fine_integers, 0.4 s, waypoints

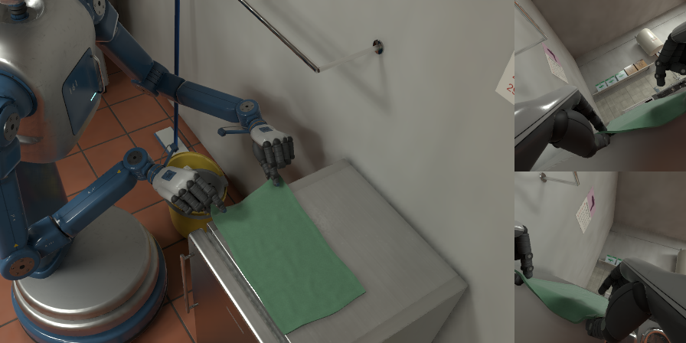R 569 -85 875, 80 -22 -56, 45 -38 81, 37, tips 21 25 177, 21 107 178, 9 61 106, -14 57 94, -30 56 85. L 716 71 867, 44 -71 -55, -39 40 -83, 0, tips 22 -52 177, 24 -73 178, 9 -64 89, -15 -61 79, -31 -59 73. Camera 846 -1044 2176, -11 65 -75, 98 22 4
56887,-8524,87513,19904,11498,8610,3748,2146,2540,17663,2137,10700,17835,905,6136,10551,-1401,5717,9367,-3014,5564,8470,71608,7131,86666,-8616,24546,-13746,0,2163,-5228,17688,2362,-7259,17819,894,-6405,8872,-1459,-6083,7942,-3106,-5907,7252

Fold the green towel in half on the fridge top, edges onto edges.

57072,-8145,85508,19914,11507,8605,3741,2144,2553,17664,2131,10669,17834,904,6143,10570,-1406,5725,9314,-2971,5567,8467,71608,7136,86666,-8615,24547,-13744,0,2440,-8206,16537,2955,-4292,16436,896,-6408,8859,-1431,-6063,7939,-3037,-5897,7257
